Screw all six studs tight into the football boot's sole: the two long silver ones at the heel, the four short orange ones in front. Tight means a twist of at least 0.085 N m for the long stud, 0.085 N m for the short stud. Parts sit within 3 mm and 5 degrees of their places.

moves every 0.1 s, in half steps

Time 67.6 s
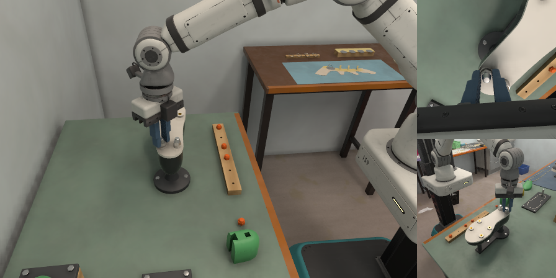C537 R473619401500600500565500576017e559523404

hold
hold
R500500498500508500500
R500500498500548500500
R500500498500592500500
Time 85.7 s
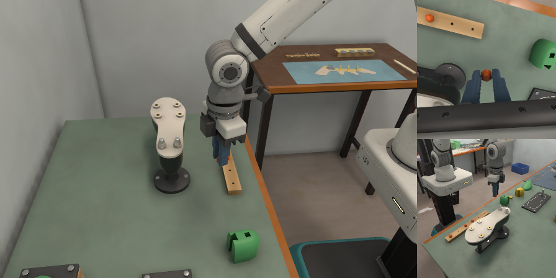C537 R506617389500600500552501415017e581503398

R435434573500394500500
R430446578502392500500
R427456582502392500500
R424472585500394500500
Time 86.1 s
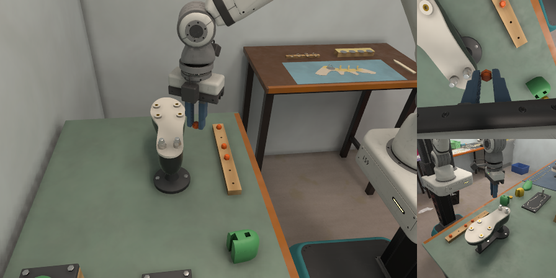C537 R492606405500600500597500475017e577505405

R422486586500394500500
R420500586500392500500
R422510586500392502500
R427520580500392502500
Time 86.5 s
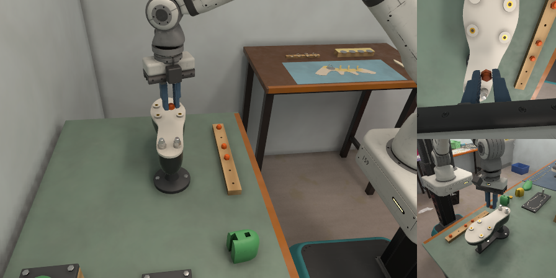C537 R475607423500600499587501549017e565516413

R437524572500398502500
R454524552500420500500
R470518533500448500500
R485508515502474502500
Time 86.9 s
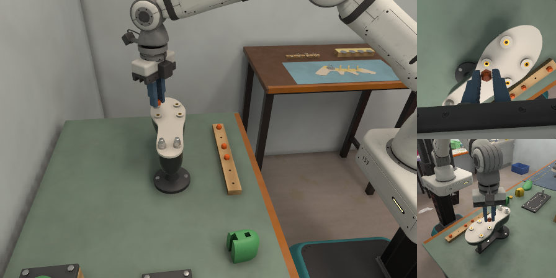C537 R466611433500600499552501585017e556528419

hold
hold
hold
R500514498
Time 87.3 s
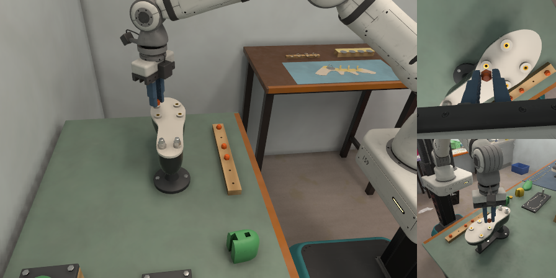C537 R466611433499600500551500586017e556528419

R500526498
R500532498
R500526500
R500520500
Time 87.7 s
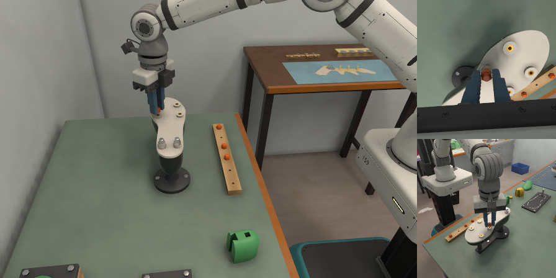C537 R466617433500600500551500586017e554530419

R500512500
R500508500
R500504500
R500504500
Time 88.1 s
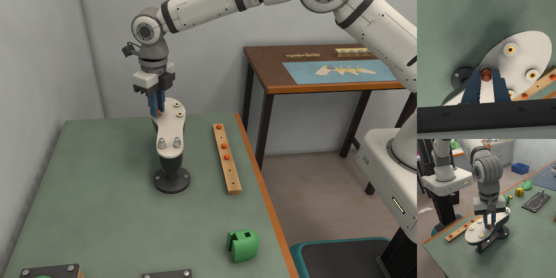C537 R466619433500600500551500586017e554530419

hold
hold
R500502498498548500500
R500502498498596500500
R500502498500620500500
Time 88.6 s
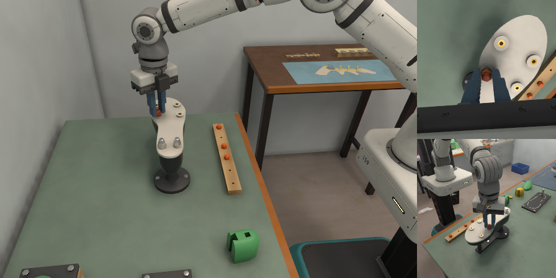C537 R466619433500600500582501557017e554530419

R500502500500620502500
R500502500500620502500
R500502500500622500500
R500502500500622500500
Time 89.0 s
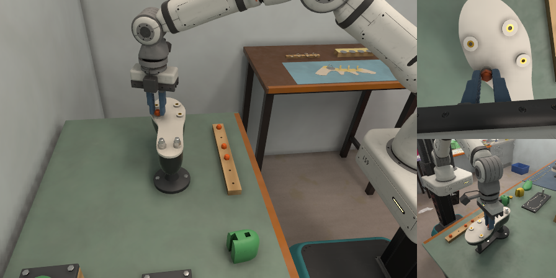C537 R466619433500600500596501474017e554530419

R500502500500620502500
R500502500500620502500
R500502500500620500500
R500502500500620500500
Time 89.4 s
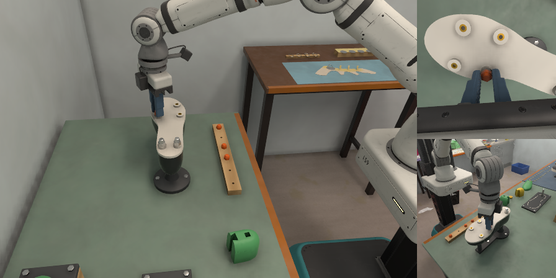C537 R466619433500600501543501410017e554530419

R500502500500620502500
R500502500500620502500
R500502500500620500500
R500502500500620500500
